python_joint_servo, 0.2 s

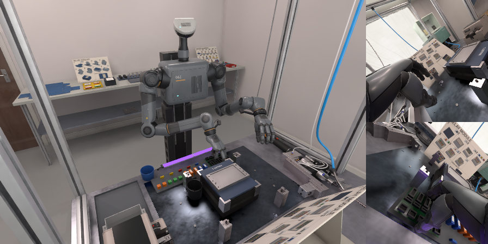R joints 12 15 -58 113 -13 -86 58, 445 28 36, 0 0 -100, 100 9 0, 82, tips 17 -2 125, 28 94 127, 6 99 125, -13 41 66. L joints -4 13 -2 130 29 -60 -11, 549 205 163, 42 -20 -88, -81 35 -47, 55, tips 17 -11 124, 27 -82 125, 6 -83 125, -16 -84 121. Torso joints 673. Base. Camera 1126 -445 692, -82 33 -47, 38 92 -3
right.servo_j([0.216, 0.268, -1.006, 1.968, -0.226, -1.495, 1.011])
right.gripper.move(0.082)
right.move_thumb(0.017, -0.002, 0.125)
right.move_index(0.028, 0.094, 0.127)
right.move_middle(0.006, 0.099, 0.125)
right.move_ring(-0.013, 0.041, 0.066)
left.servo_j([-0.077, 0.233, -0.043, 2.271, 0.512, -1.055, -0.193])
left.gripper.move(0.055)
left.move_thumb(0.017, -0.011, 0.124)
left.move_index(0.027, -0.082, 0.125)
left.move_middle(0.006, -0.083, 0.125)
left.move_ring(-0.016, -0.084, 0.121)
torso.move(0.673)
base.move(0.000, 0.000, 0.000)

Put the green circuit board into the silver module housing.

right.servo_j([0.216, 0.268, -1.006, 1.969, -0.226, -1.495, 1.011])
right.gripper.move(0.085)
right.move_thumb(0.017, -0.003, 0.124)
right.move_index(0.029, 0.101, 0.125)
right.move_ring(-0.013, 0.041, 0.067)
left.move_index(0.027, -0.083, 0.125)
